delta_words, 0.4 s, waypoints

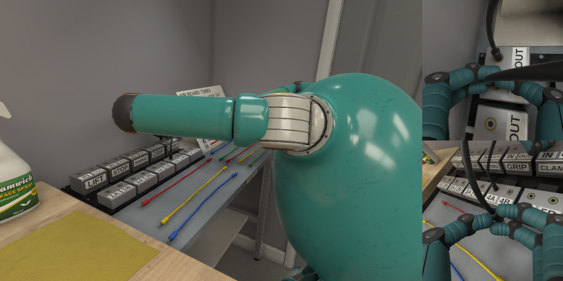R -18 286 868, -84 49 -24, -6 37 93, 0, tips 0 -8 130, 12 12 132, -12 3 129. L -204 328 989, 11 70 71, 87 27 -41, 0, tips 0 10 129, 12 1 127, -12 -12 132. Base. Camera 1262, 1 33 94, 100 -3 0

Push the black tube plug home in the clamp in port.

R left 1 down 1t500512490i500480485m500507505 L left 1 down 18 tipaway 0t500481486i500508494m500520488 B500500500
